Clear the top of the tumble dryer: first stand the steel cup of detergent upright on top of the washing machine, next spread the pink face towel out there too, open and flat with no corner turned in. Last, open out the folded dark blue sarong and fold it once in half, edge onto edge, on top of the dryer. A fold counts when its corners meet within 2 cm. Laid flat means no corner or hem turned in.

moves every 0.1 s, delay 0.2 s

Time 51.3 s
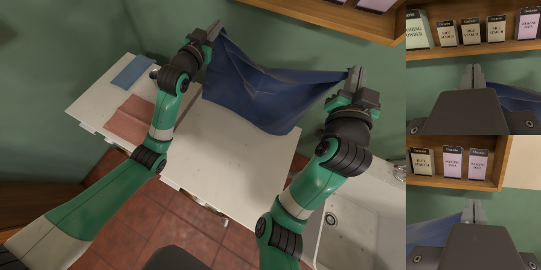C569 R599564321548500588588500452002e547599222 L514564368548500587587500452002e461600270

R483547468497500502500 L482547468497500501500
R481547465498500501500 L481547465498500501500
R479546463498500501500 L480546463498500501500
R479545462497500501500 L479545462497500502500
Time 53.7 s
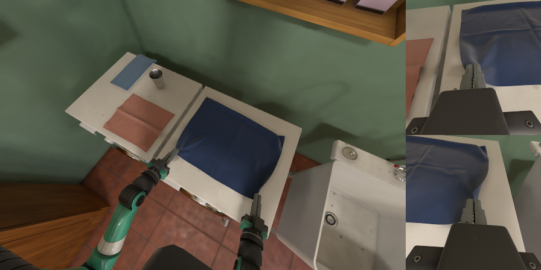C569 R557654241541552575588500452002e509622138 L469654290541552575588500452002e422622187

R488517475493500504500 L486517477493500504500
R492511484 L491511485
hold
L499501499
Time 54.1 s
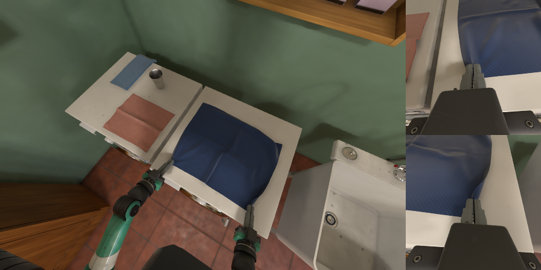C569 R552662230539560570588500452002e507617130 L463662279539561570588500452002e422618178

hold
hold
hold
hold
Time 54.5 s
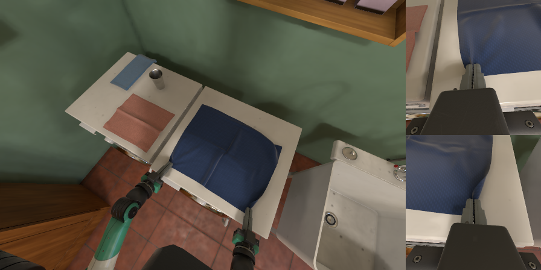C569 R551663228538562569588500452002e507617129 L462664277538562569588500452002e423617177

B498500500
B490500500
B480500500
B476500500
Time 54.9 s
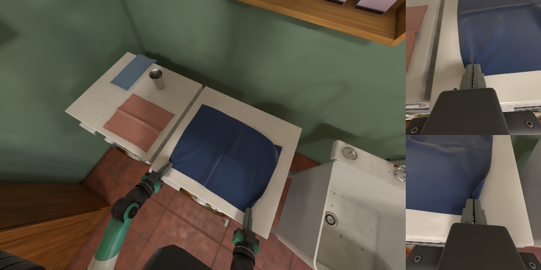C569 R551663229538562569588500452002e507617129 L462664277538562569588500452002e423617177

B484500500
hold
hold
hold
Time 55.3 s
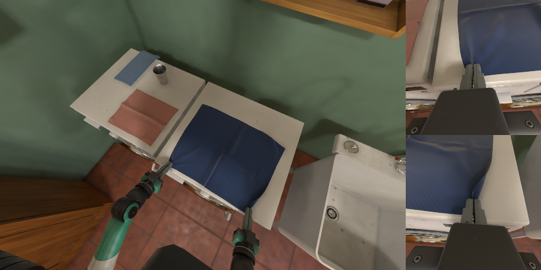C569 R551663228538562568588500452002e507616130 L462664277538562569588500452002e423617177

hold
hold
hold
hold
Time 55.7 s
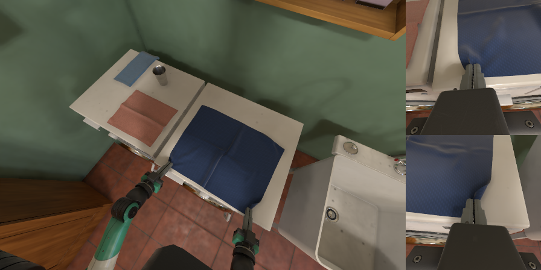C569 R551663228538562569588500452002e507617129 L462664277538562569588500452002e423617177

R500498500500500500520
R500496500500500500540
R500497500500500500540
hold
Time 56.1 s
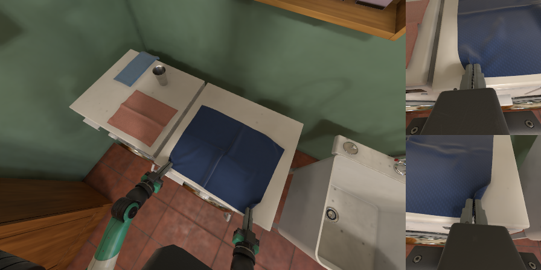C569 R551663228538562569588500452010e507617129 L462664277538562569588500452002e423617177

hold
R500499500500500500522
hold
R500500500
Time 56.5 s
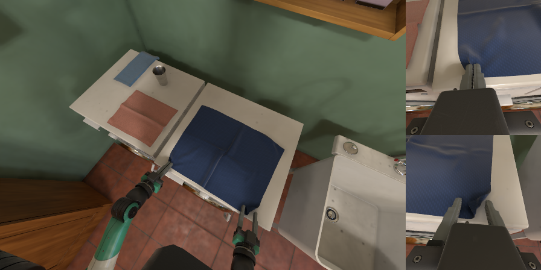C569 R551662228538562569588500452050e507617129 L462664277538562569588500452002e423617177

R502504499
R505507498
R512507493
R518504489
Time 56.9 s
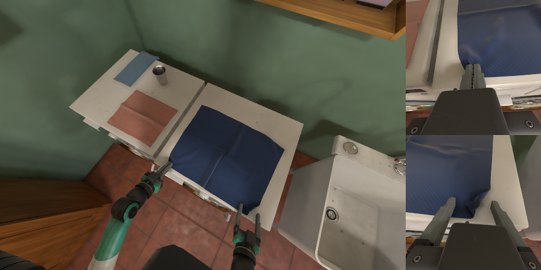C569 R551663228538562569588500452065e506617129 L462664277538562569588500452002e423617177

R524501487500501500500
R525500486501502499500
R526499486502503498500
R526499486503504498500
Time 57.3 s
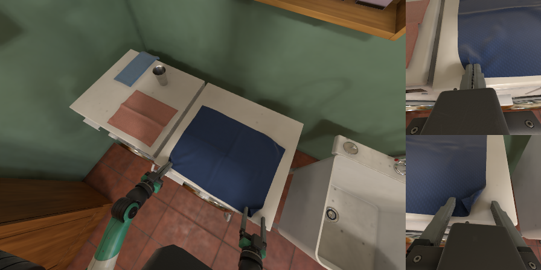C569 R558664224538562568587501451065e493617137 L462664277538562569588500452002e423617177

R525498486503506498500
R522495487502507498500
R514486490501508499500
R507478497500507499493
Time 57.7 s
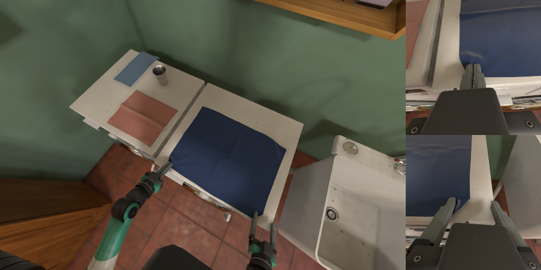C569 R567664219543559568584501446065e485618152 L462664277538562569588500452002e423617177

R508480516
R513487536501500499486
R518492551503497498500
R518493554503496498493
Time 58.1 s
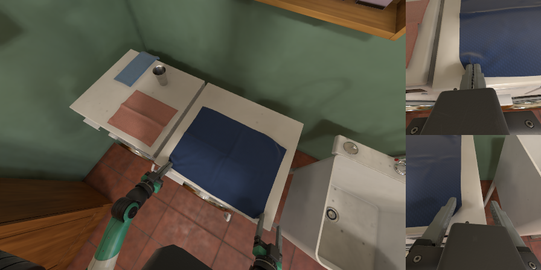C569 R570658221549558565580500440055e486618150 L462664277538562568587500452002e423617177

R516494554503496498500
R517495553503496498494
R518495553504496498500
R518495553504496498493
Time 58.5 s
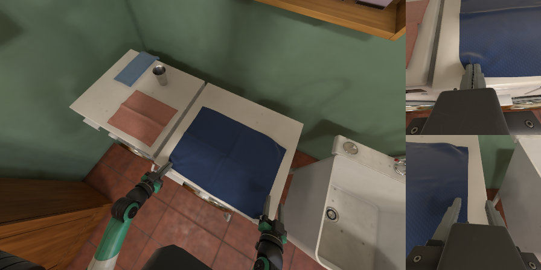C569 R577655240547555569583500444039e505625152 L462663277538562569588500452002e423617177

R517494553503496498500
R517495553502496499493
R518497552500497500500
R519499552499497501500
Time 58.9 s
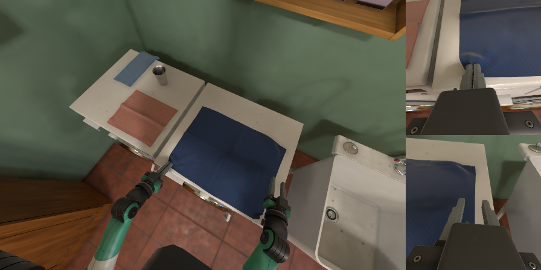C569 R583653260545550574585500448025e518629164 L462664277538562569588500452002e423617177

R521503551497497501500
R522507550495498502500
R523510550494499503500
R522511547494500504500
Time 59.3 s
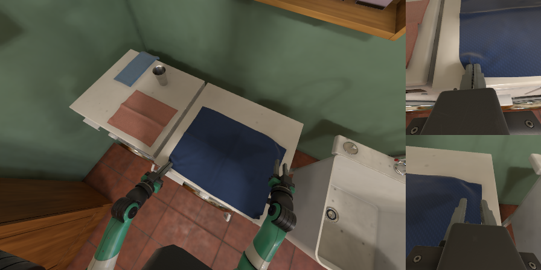C569 R590653279542552575587500451024e529628180 L462664277538562569588500452002e423617177

R516509531495500503500
hold
hold
R500501498
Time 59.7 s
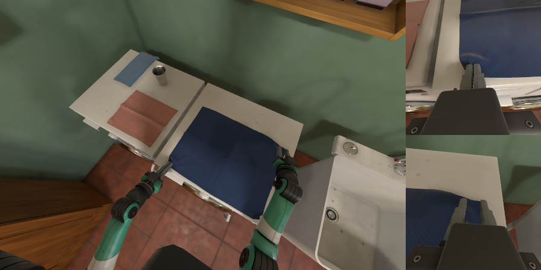C569 R597657294540558571587500451024e540620198 L462664277538562569588500452002e423617176

hold
hold
hold
R503507498
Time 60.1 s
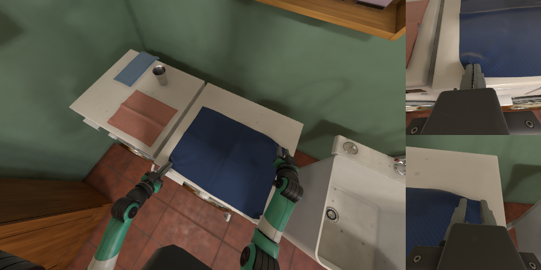C569 R597657294539558571587500452024e540620199 L462664277538562569588500452002e423617177

R505513495
R506517494
R505516494
R503514497
R502511499
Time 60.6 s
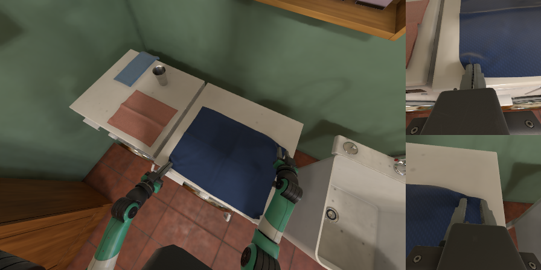C569 R599660293539558571588500452024e541620198 L462664277538562569588500452002e423617177

R500507500
R500503500501500500490
R499503499500500500490
R498503499500500500490
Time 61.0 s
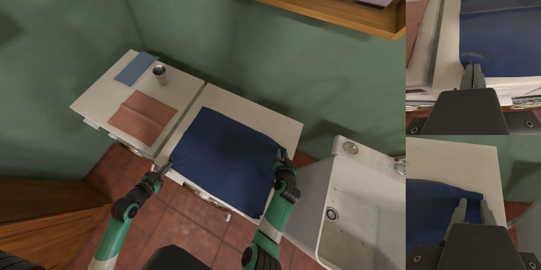C569 R600664292539558571587500452024e541620198 L462664277538562569588500452002e423617177

R497503500499499500493
R497503500500499501493
R497503501499500501493
R497503500
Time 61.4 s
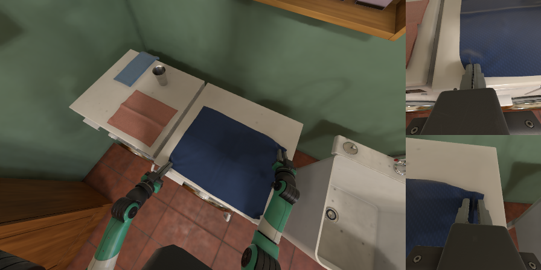C569 R600664292540557572588500452014e541620198 L462664277538562569588500452002e423617177

R497503500499500501495
hold
hold
R498501499
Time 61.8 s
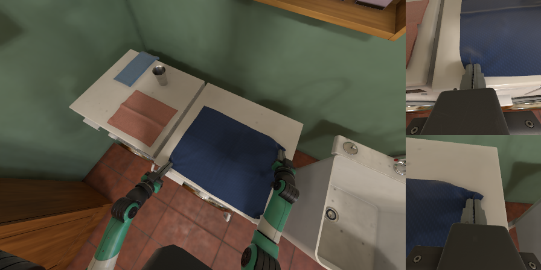C569 R599664293540557572588500452002e541620198 L462664277538562569588500452002e423617177

R497492499502500499500
R497482500504500498500
R498474501506500496500
R499471501507500496500
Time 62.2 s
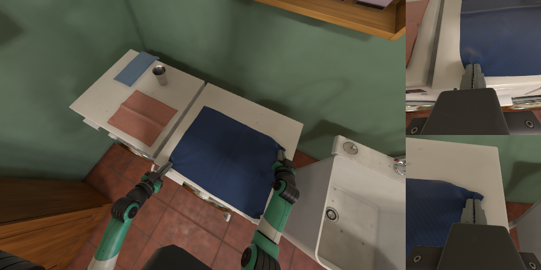C569 R599664292539557572588500452002e541620198 L462664277538562569588500452002e423617177

R498471500507500496500
R498473500507500496500
R499481501
hold
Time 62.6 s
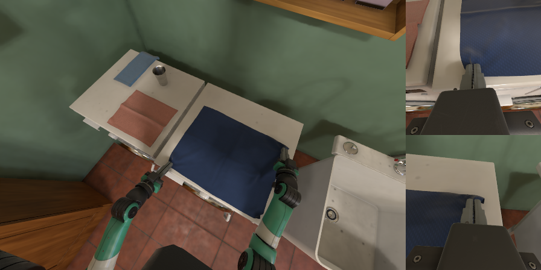C569 R598654293542550576588500452002e538622195 L462663277538562569588500452002e423617177

R500497500501500500500
hold
hold
hold
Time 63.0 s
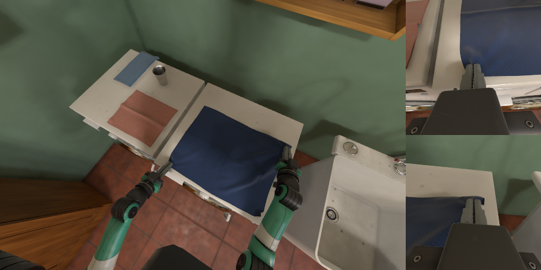C569 R598649293543545578588500452002e538623194 L462664277538562569588500452002e423617177

hold
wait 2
R501504501497497494500
R501507501494493488500
R501510500491491484500
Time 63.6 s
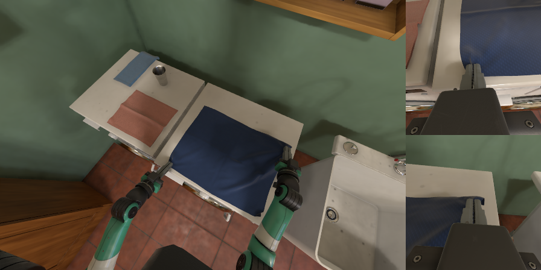C569 R598649293543545578588500452002e537623193 L462664277538562569588500452002e423617177

R501510500491490484500
R501510500491491484500
R502509500491491483500
R501509500491491483500
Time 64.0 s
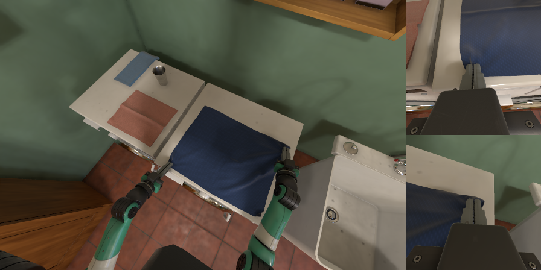C569 R598653293543545578590479463002e538623194 L462664277538562569588500452002e423617177

R501510499491491485500
R498511498493494490500
R494513497496497496500
R491514496498500501500
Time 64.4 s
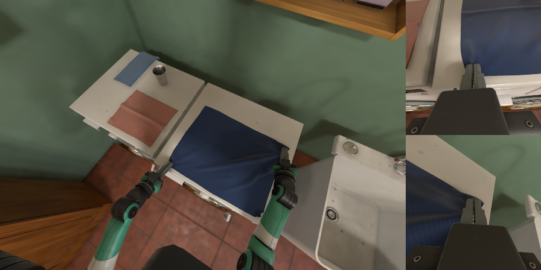C569 R598656293543545578587457477002e538623194 L462664277538562569588500452002e423617177

R490514495498501504500
R493512496500504508500
R495509497502506512500
R497506499504509515500
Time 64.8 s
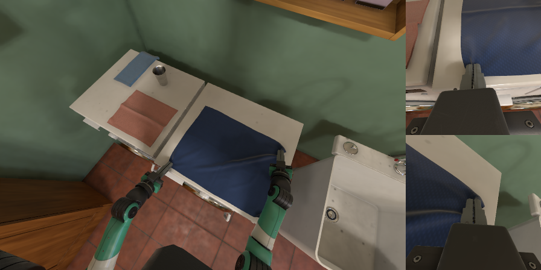C569 R596661291542548577588458478002e537623193 L462664277538562569588500452002e423617177

R498504500504510517500
R499503500505511517500
R499503500505511518500
R500503500504511518500
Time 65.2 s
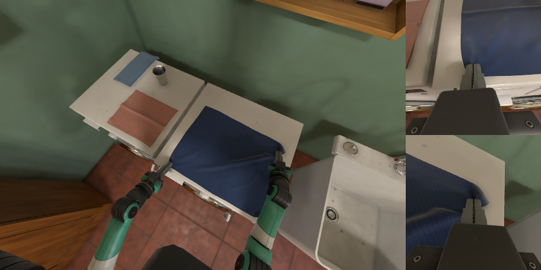C569 R594663291541553574591476467002e537623193 L462664277538562569588500452002e423617177

R500502500503511517500
R500501500502508511500
hold
hold
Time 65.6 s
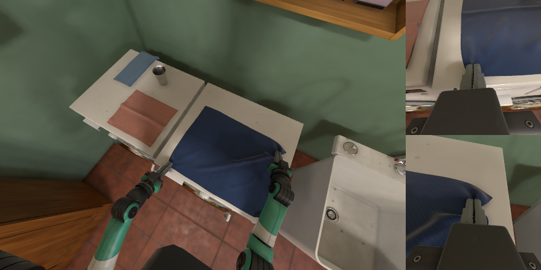C569 R594664291539558572588497453002e538622195 L462664277538562569588500452002e423617177

hold
R503501504
R506501507500500501500
R509501510
R509501510500500500510
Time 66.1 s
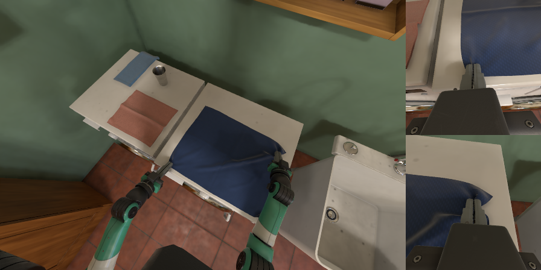C569 R594664291540558571588499452002e538622196 L462664277538562569588500452002e423617177

R506501507500500500508
R503501504500500500517
R503501501
R504501499500500500519
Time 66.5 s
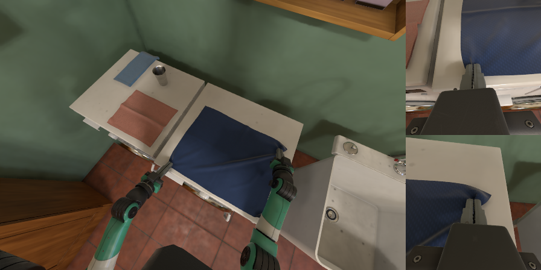C569 R597664294539558571588500452003e541620199 L462664277538562569588500452002e423617177

R506501498
R507501497
R507501497
R506501498
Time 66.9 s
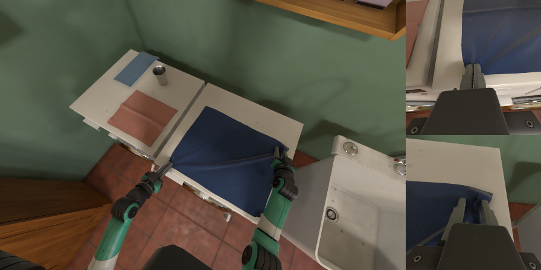C569 R599664295539558572588500452028e541619200 L462664277538562569588500452002e423617177

hold
R502499499
R502491500500500500500
R501483498501500499497
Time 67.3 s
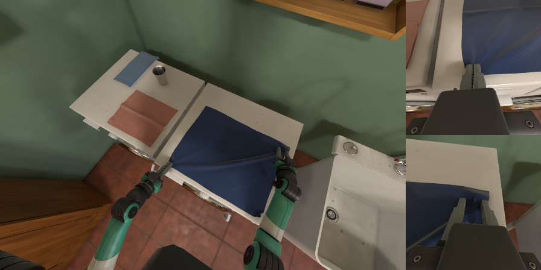C569 R601664294539558572588500452028e543619200 L462664277538562569588500452002e423617177

R496477492503500498500
R488478481504500498500
R478480468505500498500
R471482458505500497500
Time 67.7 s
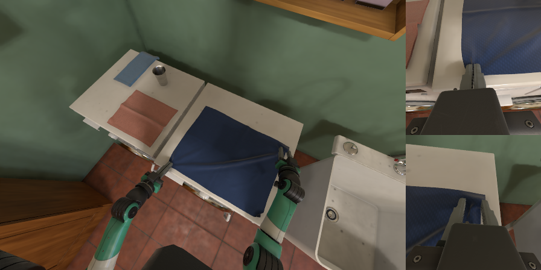C569 R601659293540556572588500452025e542620198 L462664277538562569588500452002e423617176

R467486453504499498500
R466490451503499498500
R467495450
R467499449
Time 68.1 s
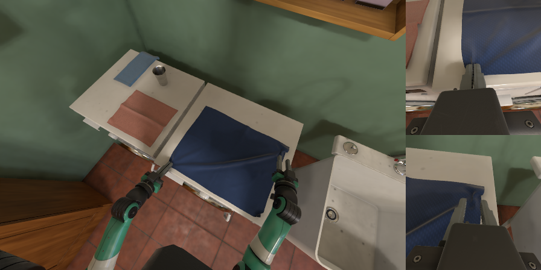C569 R592653279541551575588500452025e531627183 L462664277538562569588500452002e423617177

R467503449500500500500
R467504449499500501500
R467504449498500501500
R467503449497500502500
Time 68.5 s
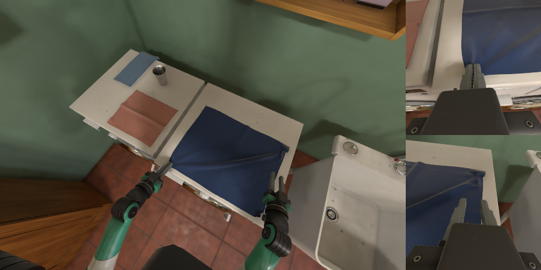C569 R580652261542550576588500452025e518629165 L462664277538562569588500452002e423617177

R467504449497500502500
R468506449497500502500
R469511449496500502500
R471514453496500503500
